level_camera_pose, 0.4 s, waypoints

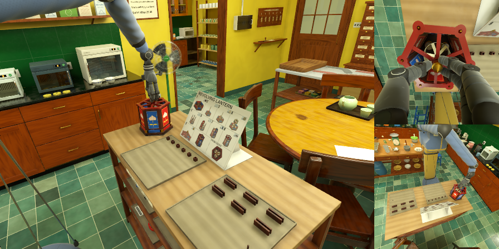R -239 462 1298, 1 100 0, 52 -1 -86, 16, tips 0 -22 177, 15 13 178, -15 20 178. Base. Camera 679, -2 45 89, 100 5 0
R440616575501600500552499414016t500500500i500500500m500500500 B500500500

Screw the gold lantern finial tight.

R441616574501600499472500404000t500523490i500485492m500483494
